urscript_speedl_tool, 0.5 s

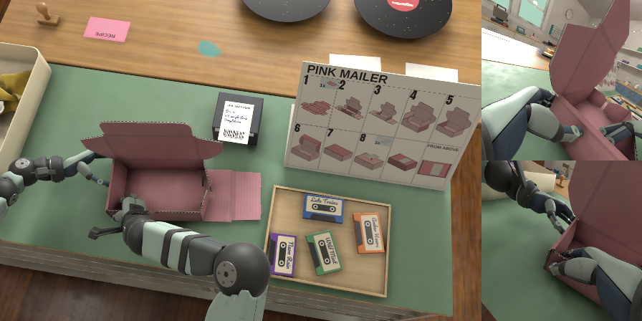R -282 1064 283, -42 89 -15, 3 18 98, 34, tips 31 45 99, 22 94 102, 3 90 105, -11 90 102. L -315 1044 398, 86 29 -42, -42 -7 -91, 65, tips 17 -10 106, 16 -88 104, 4 -88 108, -11 -90 102. Base. Camera 1100, 1 92 38, 100 -1 0

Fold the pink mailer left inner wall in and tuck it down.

speedl(in_tool([0.002, -0.002, 0.002, -0.06, 0.03, 0.13]), a=5) # right
rq_move(200) # right
set_thumb([0.000, 0.000, 0.000]) # right
set_index([0.003, -0.006, 0.002]) # right
set_middle([0.000, 0.000, 0.000]) # right
set_ring([0.000, 0.000, 0.000]) # right
speedl(in_tool([0.000, 0.000, 0.000, 0.00, 0.00, 0.00]), a=5) # left
rq_move(54) # left
set_thumb([0.000, 0.000, 0.000]) # left
set_index([0.000, 0.000, 0.000]) # left
set_middle([0.000, 0.000, 0.000]) # left
set_ring([0.000, 0.000, 0.000]) # left
set_base([0.000, 0.000, 0.000])
